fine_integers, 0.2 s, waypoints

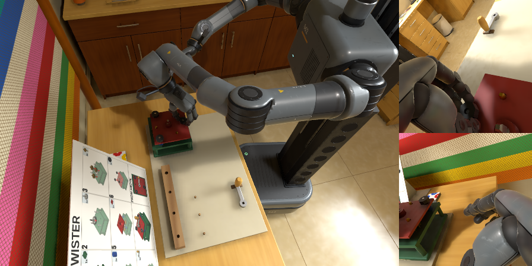R 526 -115 116, -9 80 -60, 100 9 -3, 96, tips 17 -13 122, 29 106 123, 6 107 125, -18 107 121. L 528 89 117, -1 -1 -100, 90 -43 0, 18, tips 17 -28 123, 25 -65 125, 6 -61 124, -14 -42 56. Base. Camera 508 615 827, -4 -55 -84, -100 4 2
52567,-11486,11588,-15819,-17079,-7613,9600,1687,-1264,12196,2906,10596,12349,560,10688,12459,-1797,10679,12108,52838,8942,11714,26503,16814,-160,1840,1722,-2780,12343,2510,-6459,12479,560,-6080,12390,-1351,-4235,5642,0,0,0

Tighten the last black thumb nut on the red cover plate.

52604,-11493,11561,-15817,-17073,-7608,9600,1683,-1259,12197,2905,10594,12350,560,10686,12460,-1797,10676,12109,53002,8977,11701,26515,16843,-27,371,1722,-3280,12243,2510,-6159,12379,560,-5780,12290,-1328,-4159,5684,1,2,-1
